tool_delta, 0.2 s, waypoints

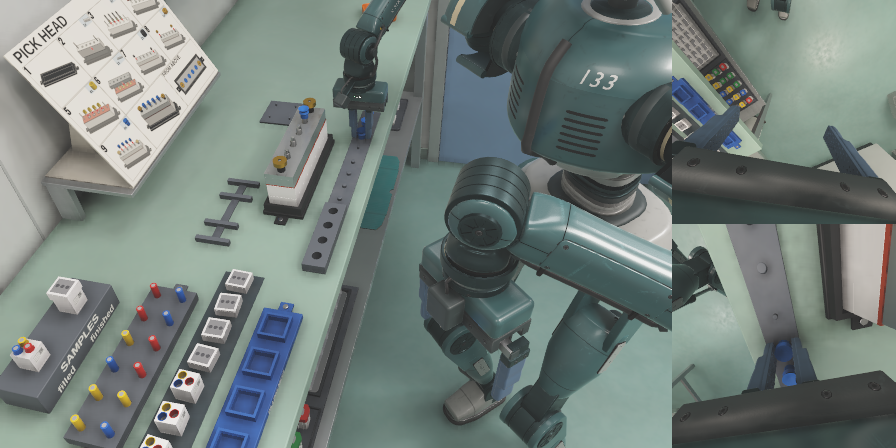R 13 810 1106, 0 100 0, -97 0 25, 21. L 107 557 368, 0 100 0, 51 0 -86, 110. Base. Camera 822, -4 70 71, 100 6 0

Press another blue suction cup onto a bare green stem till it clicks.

R500501500499500499488 L500500500 B500500500
